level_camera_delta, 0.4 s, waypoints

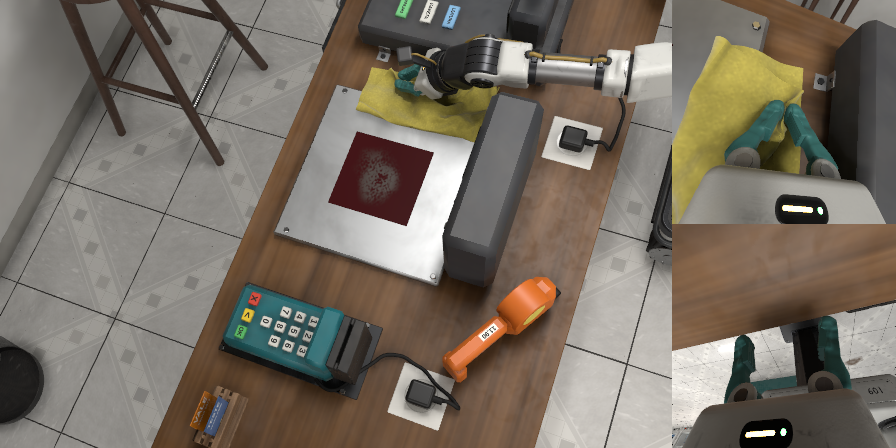R 393 1198 911, -1 100 0, 36 0 93, 72. L -58 1239 754, -68 67 30, 37 -3 93, 2. Camera 1256, -13 92 37, 99 14 0

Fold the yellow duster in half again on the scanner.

R500500500 L499497501499499500498
